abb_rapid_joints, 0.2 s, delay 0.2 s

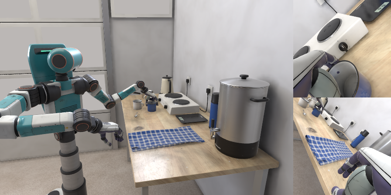R joints 89 50 -91 107 115 -41 -37, 485 -42 1032, 4 25 -97, 17 95 26, 30, tips 15 25 122, 21 70 123, 4 70 123, -13 70 119, -28 72 108. L joints -23 42 75 88 49 -81 -13, 180 758 939, 0 0 -100, -76 -66 0, 80, tips 15 0 122, 24 -99 120, 6 -90 123, -8 -30 75, -17 -31 66. Torso joints 428. Camera 1087 -607 1478, -56 78 -28, 82 57 -2
T_ROB_R: MoveAbsJ [89.0,50.5,-90.9,107.1,115.0,-41.3,-36.9], vmax, fine, tool0;
T_ROB_R: g_MoveTo 29.7;
T_ROB_R: Set_thumb [15.3,25.1,122.2];
T_ROB_R: Set_index [20.6,69.9,123.4];
T_ROB_R: Set_middle [4.2,69.7,123.0];
T_ROB_R: Set_ring [-12.8,70.2,119.2];
T_ROB_R: Set_little [-27.7,72.1,107.9];
T_ROB_L: MoveAbsJ [-23.0,42.2,74.7,88.2,49.1,-80.7,-13.0], vmax, fine, tool0;
T_ROB_L: g_MoveTo 79.7;
T_ROB_L: Set_thumb [15.1,0.2,122.3];
T_ROB_L: Set_index [24.0,-99.4,120.2];
T_ROB_L: Set_middle [5.8,-89.7,122.8];
T_ROB_L: Set_ring [-8.5,-30.2,74.5];
T_ROB_L: Set_little [-17.3,-30.7,66.2];
Set_torso [427.8];

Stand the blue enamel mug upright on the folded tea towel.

T_ROB_R: Set_thumb [15.4,24.4,122.3];
T_ROB_R: Set_index [20.3,70.7,123.3];
T_ROB_R: Set_middle [4.2,69.6,123.0];
T_ROB_R: Set_ring [-12.7,70.5,119.9];
T_ROB_R: Set_little [-27.7,72.3,108.2];
T_ROB_L: MoveAbsJ [-23.0,42.4,74.9,88.3,49.1,-81.1,-12.8], vmax, fine, tool0;
T_ROB_L: g_MoveTo 65.3;
T_ROB_L: Set_thumb [15.1,-12.7,123.0];
T_ROB_L: Set_index [22.9,-93.9,121.9];
T_ROB_L: Set_middle [5.8,-78.9,121.8];
T_ROB_L: Set_ring [-8.4,-28.9,69.4];
T_ROB_L: Set_little [-15.9,-29.9,60.8];
